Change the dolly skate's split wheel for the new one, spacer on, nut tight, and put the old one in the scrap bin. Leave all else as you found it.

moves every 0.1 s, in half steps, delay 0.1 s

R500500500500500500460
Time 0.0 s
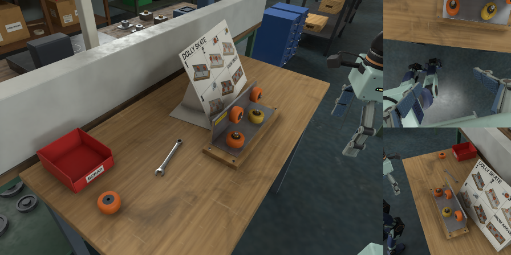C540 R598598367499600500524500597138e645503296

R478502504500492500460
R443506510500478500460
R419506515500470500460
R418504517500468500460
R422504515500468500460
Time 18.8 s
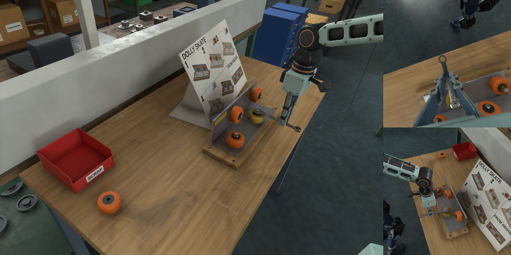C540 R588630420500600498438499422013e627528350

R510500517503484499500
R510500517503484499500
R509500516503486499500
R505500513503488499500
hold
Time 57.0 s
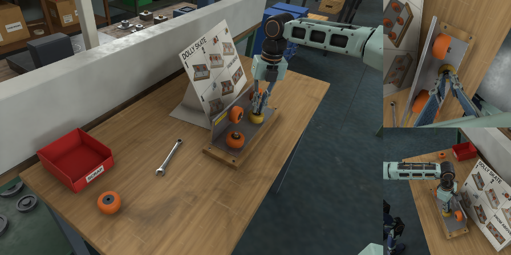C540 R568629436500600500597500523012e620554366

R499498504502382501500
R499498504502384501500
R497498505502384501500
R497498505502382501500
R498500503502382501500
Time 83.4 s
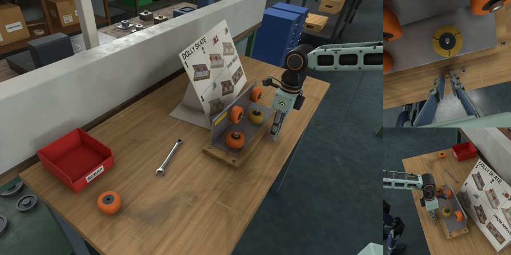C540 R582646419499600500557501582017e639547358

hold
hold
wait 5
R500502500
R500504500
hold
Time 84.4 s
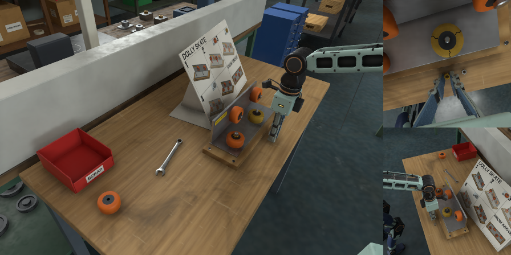C540 R582647419499600500557500582017e639548358

R500502500
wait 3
R499500497500500500514
R499498497500500500512
R500498500
hold
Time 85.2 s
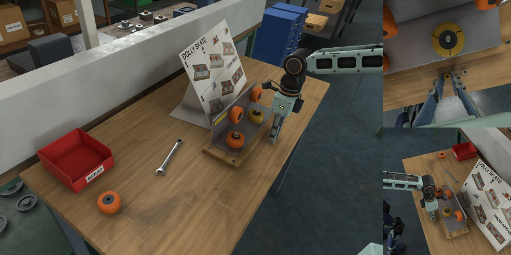C540 R582647419499600500557500582029e639547358

hold
hold
R500468500
R497440501
R498450499
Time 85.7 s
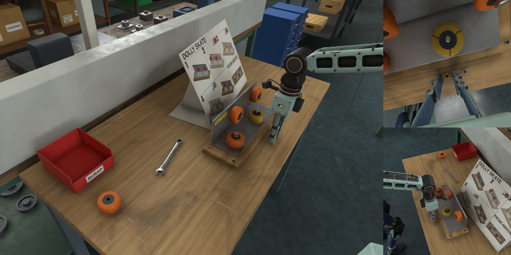C540 R582643419499600500557500582029e639544357

R500484500
hold
hold
R496460507500500500540
R490426515500502500540
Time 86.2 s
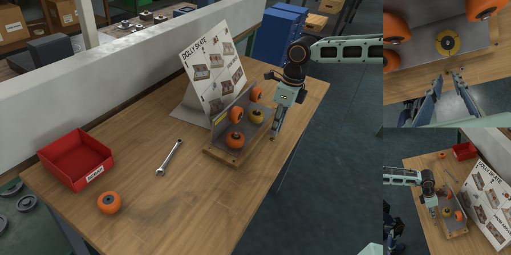C540 R582638419499600500557501582029e638543356

R480432525500504500540
R474464535500504500500
R470478540500504500500
R470480537500506500500
R461490546501508498500
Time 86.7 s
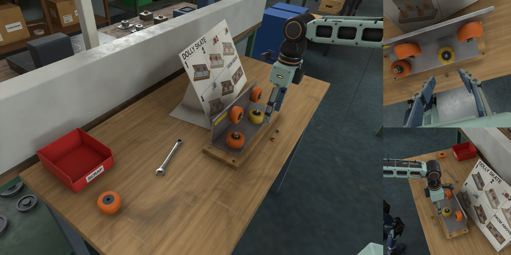C540 R575624427498600500560501580072e629543359

R454504553501508498500
R464524539
R484540520
R497556508
R498564503
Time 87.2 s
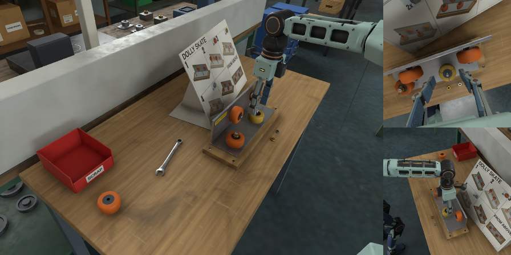C540 R567630437499600500563500578072e618552365

R499544502
hold
R501500498
hold
hold
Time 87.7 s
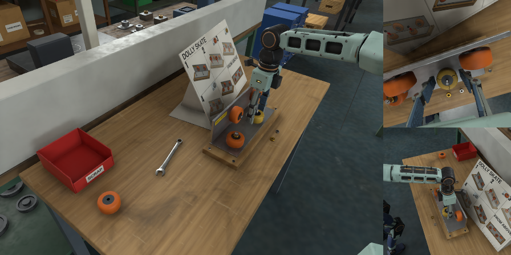C540 R567637437499600501563500578072e619554366

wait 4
R501502498500500500474
R503502499
hold
hold
hold
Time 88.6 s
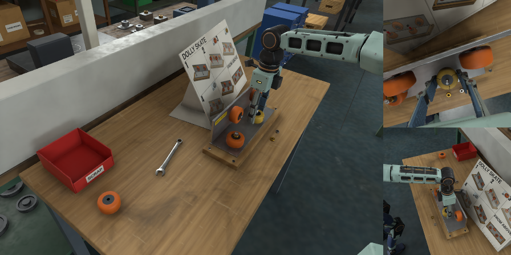C540 R567637437499600501563500578057e619554366

hold
hold
R500496500
R501490498
R501482498
R500478500
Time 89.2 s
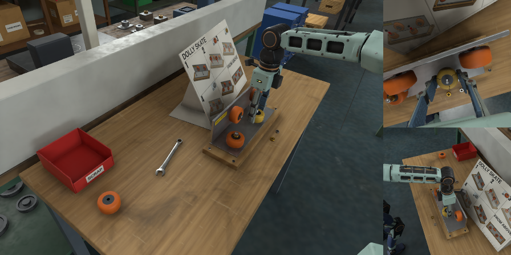C540 R567636437499600501563500578057e619553366

R500476500
R500472500
R500468500
R501466498
R501464498
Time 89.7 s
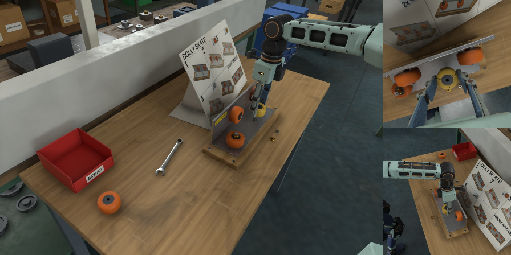C540 R568628437499600501563500578057e619550365

R500464500
R500476500
hold
hold
R500500500
R498494499
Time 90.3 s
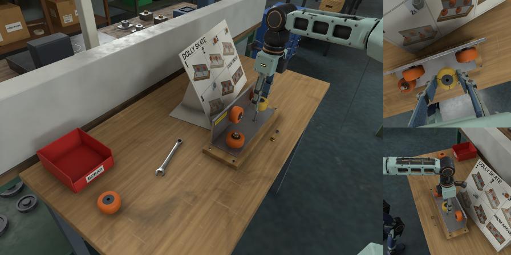C540 R568623437499600501563500578057e618549364

R490460490
R478426483
R461430469
R449456458499500502500
R440468452501500503500
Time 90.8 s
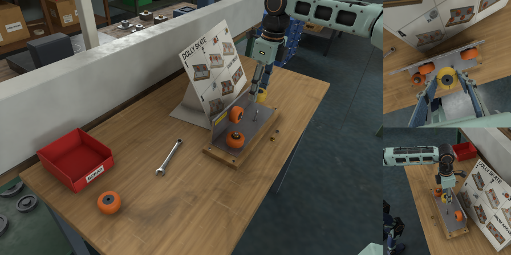C540 R560610430499600501563500578057e615542361

R437466450
R426476445502500504500
R416492443504498505500
R408500443504498505500
R407502444504498505500
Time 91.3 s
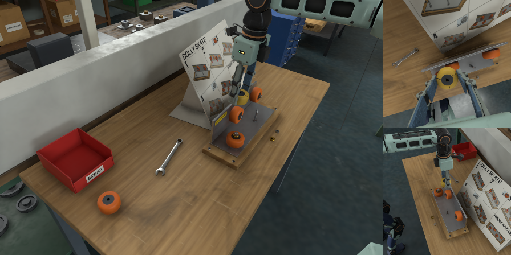C540 R539605415495600504563500578057e610535357

R410504444503498507500
R414504444503498507500
R414500444503498507500
R412498445504498505500
R415496447504498505500
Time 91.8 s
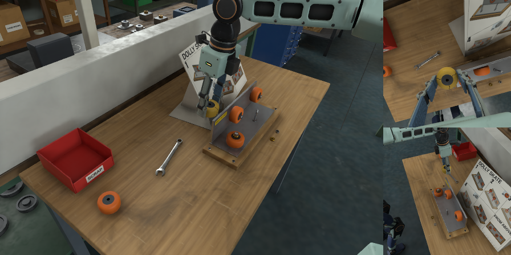C540 R515606400491599507561500579057e600533355

R415498447504498508500
R409506453506498509500
R401514457508498510500
R399516460508498510500
R399512460508498513500
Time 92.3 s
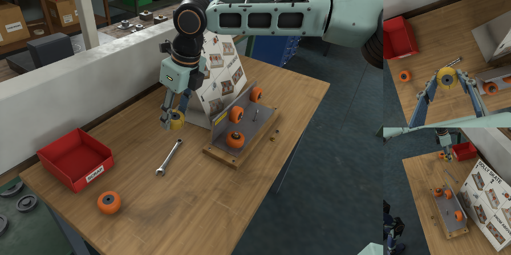C540 R490608387484598513560500580057e585534353

R397512459510500514500
R396514461510500514500
R396514461508498513500
R400512466508498513500
R412518477509498511500
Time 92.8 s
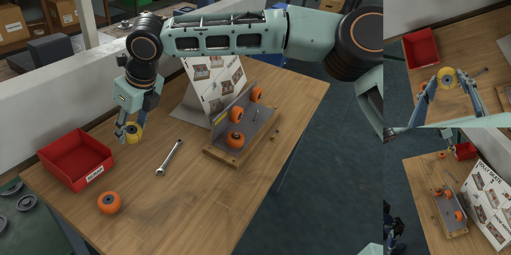C540 R462612376473594520559500581057e567539348

R426524488509500511500
R432526493508500513500
R432526493508498513500
R431528494508498510500
R433530496508500510500
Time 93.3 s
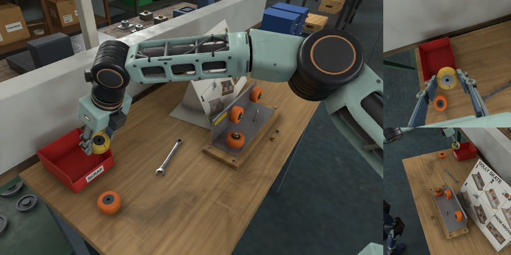C540 R443619373464590526558500581057e554547344

R444532508
R458534520
R465538522
R470536519
R482522512
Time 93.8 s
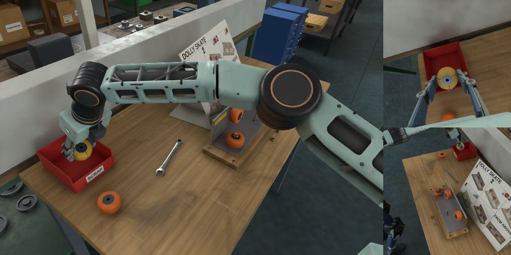C540 R431628376461588527559500581057e543560339

hold
hold
hold
R494534505
R488564511
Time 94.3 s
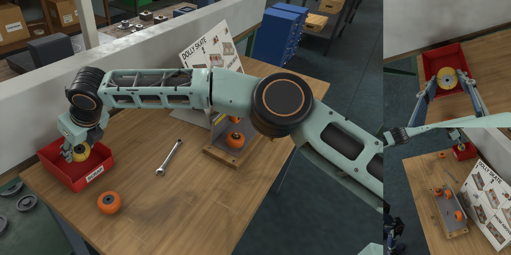C540 R430631377461588528559500581057e541563338

R485566512
R492542509
R498522503
R500514500
R501506498
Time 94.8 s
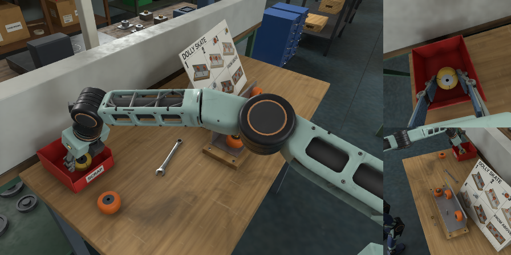C540 R427643379461588528559500581057e539571337

hold
hold
hold
R500502500500500500515
hold
hold
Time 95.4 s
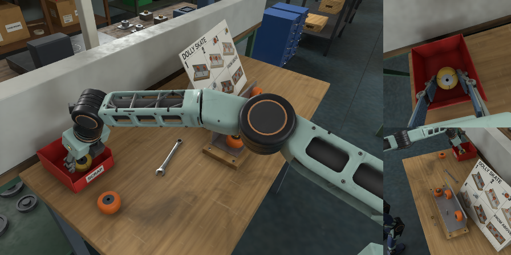C540 R428643378461588528559500581070e539571337

hold
hold
hold
R508466496
R516432491
R526414486
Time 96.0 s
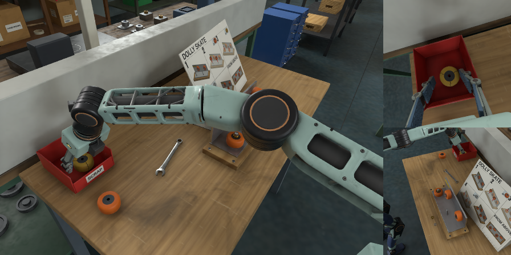C540 R429636378461588528559500581072e541565339

R531422480e533430508
R536448469496500492500
R540472459488502485500
R540486455485504483500
R542490456485504483500
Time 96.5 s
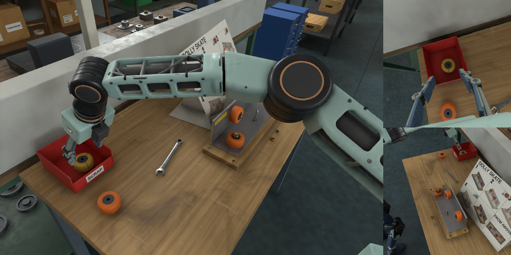C540 R439623369468592523560500580072e547552340

R541496450486502481500
R537506445485502480500
R535514444483502479500
R536518447481502478500
R537534445481504475500
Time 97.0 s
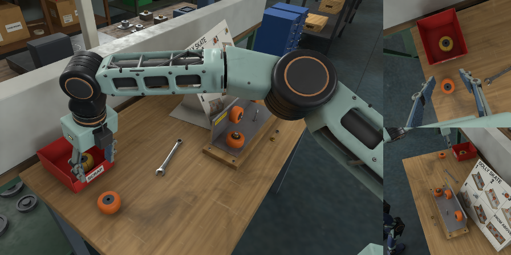C540 R450625355486598510562501579072e546552338

R538550448481504475500
R526556465487502484500
R512548486494502491500
R504526498
R498508499498500499500
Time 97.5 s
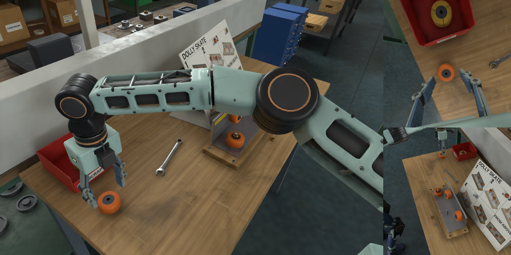C540 R455636348499600501563500577072e542559337

hold
R500500500
hold
hold
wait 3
R498522499
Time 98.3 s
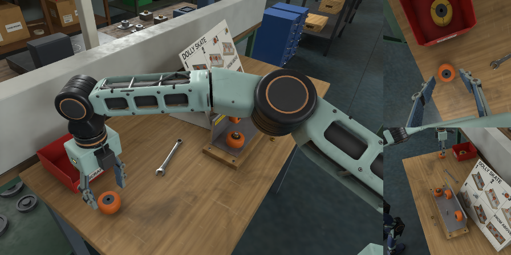C540 R455636348499600500563500577072e542559337

R497542498
R496548499
R499538502
R500524500
hold
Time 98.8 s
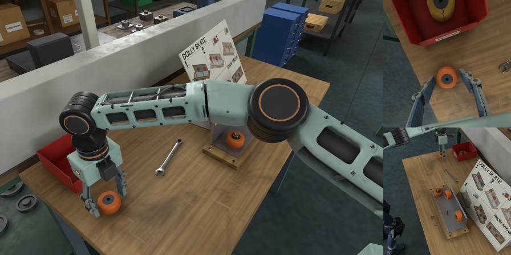C540 R455646348499600500563500577072e541564338

R500500500
hold
R500500500500500500474
hold
hold
hold
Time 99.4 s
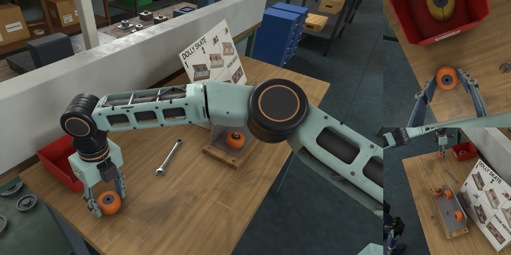C540 R455646348499600501563500577057e541564338

hold
hold
hold
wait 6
R500472500
R502442501
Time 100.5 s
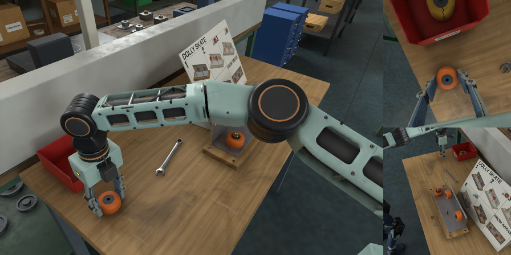C540 R455645347499600500563500577057e541563338

R517424511
R531424521
R540424527
R544424528
R553440536
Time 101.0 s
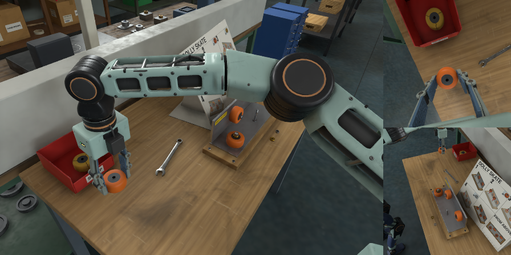C540 R462624353498600501563500577057e550550341

R561456546
R566462552
R566462552
R567464550e558464518
R567466548
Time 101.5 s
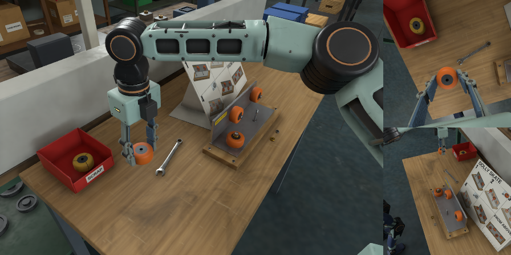C540 R480613366498600501563500577057e566541348

R568464549
R567466550
R574476558
R582490561
R586498566
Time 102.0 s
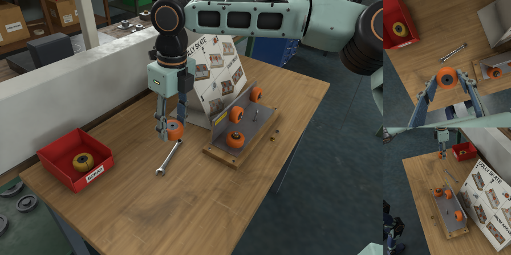C540 R500606381499600501563500577057e583535353

R586498566
R588500567
R588502567
R586500566
R586496566
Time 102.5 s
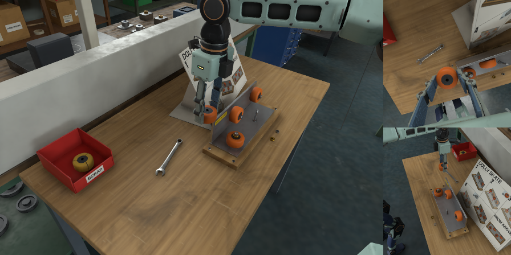C540 R523606400499600500563501577057e600534356

R585494563
R585496563
R584498562
R587502561
R584510564
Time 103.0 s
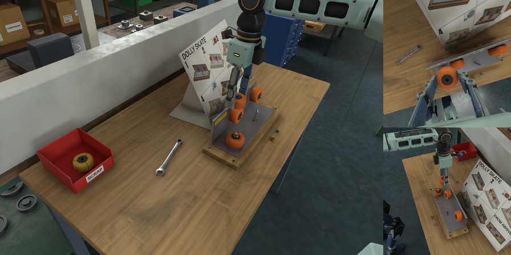C540 R546606417499600500563501577057e612537358

R582518568
R578522570
R573526567
R555542551
R535562531
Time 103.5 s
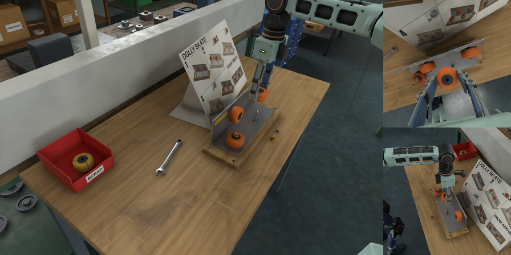C540 R566613434499600500563501577057e617546363

R516564516
R504552505
R500530500
hold
hold
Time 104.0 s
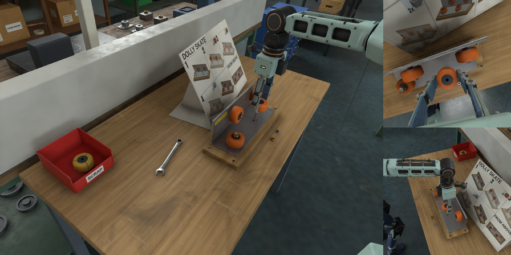C540 R568625437499600501563500577057e619550364

hold
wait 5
R500502500
R499506502
R499508502
R499506502
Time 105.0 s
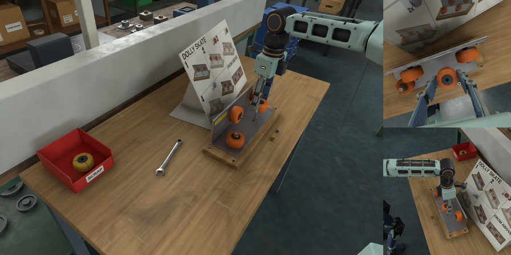C540 R568625437499600500563500577057e618551365

R500506500
hold
R498504499
R500504500
R500504500
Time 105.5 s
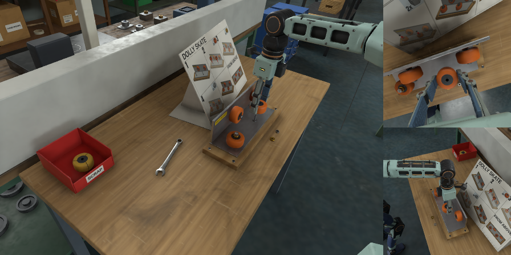C540 R568627437499600501563500577057e619551365

hold
hold
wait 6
R500506500
R498514499
R500518500
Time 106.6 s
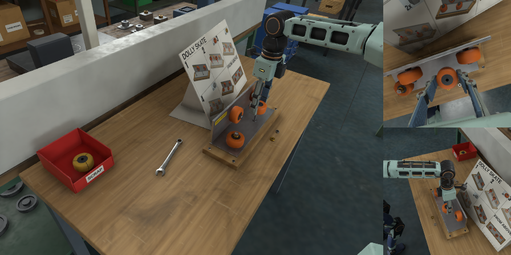C540 R568628437499600501563500577057e619552365

R500520500
R500522500
R500520500
R500518500
R500518500
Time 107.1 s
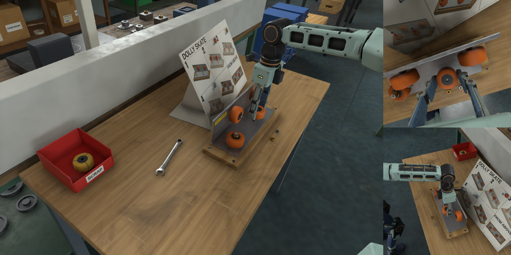C540 R568634437499600500563500577057e619554366

R501516498
R501512498
R500508500
R500508500
hold
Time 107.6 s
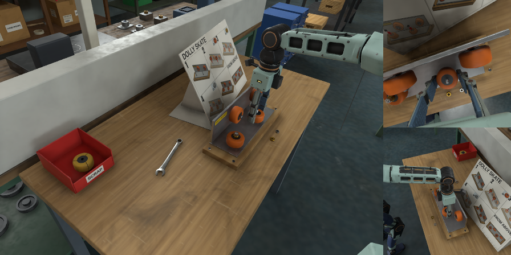C540 R568637436499600501563500577057e620555366

hold
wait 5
R500500500500500500514
R502500501500500500513
hold
R500498500
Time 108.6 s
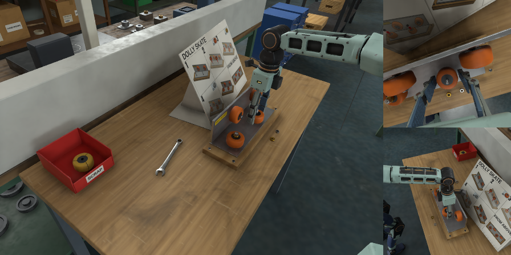C540 R568637437499600501563500577070e620555366

hold
hold
hold
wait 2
R500480500
R501460498
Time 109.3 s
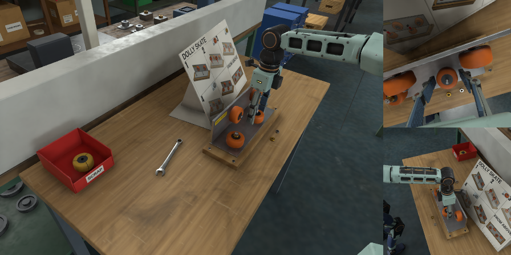C540 R568636437499600500563500577070e620555366

R501446498
R499444497
R498464499
R500486500
hold
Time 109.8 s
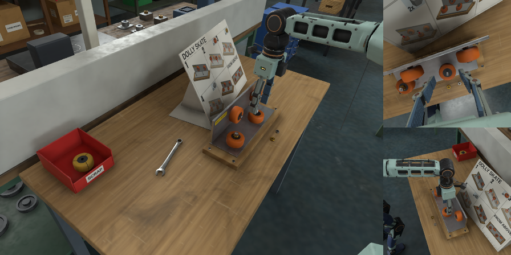C540 R568625436499600501563500577070e619550364

hold
R517494478500498500460
R533488459500496500460
R540492452500496500460
R532506456500496500500
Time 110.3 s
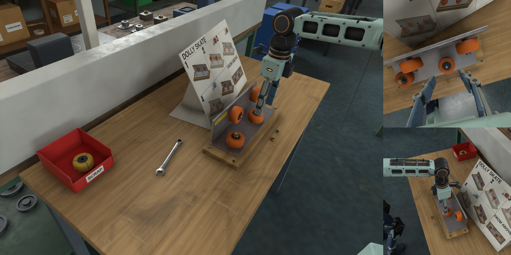C540 R573624429499600501562500579070e628545360

R531516461497494501500
R531522461497494501500
R529544464499494502463
R525568471500494500500e529508493
R516574484498496499500
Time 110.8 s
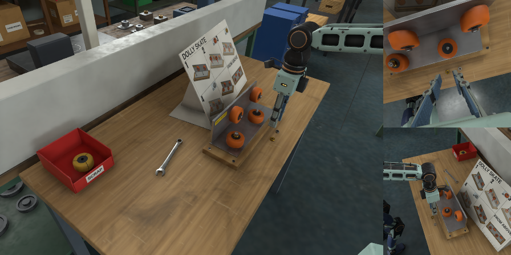C540 R581634420499600501557500582028e639543356

R507564493
R501548498
R500536500
R497520501
hold
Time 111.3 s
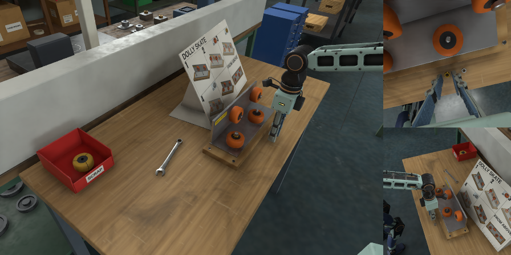C540 R582646419499600500557500582028e639548358

hold
hold
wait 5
R502504501
R502508501
R502510501
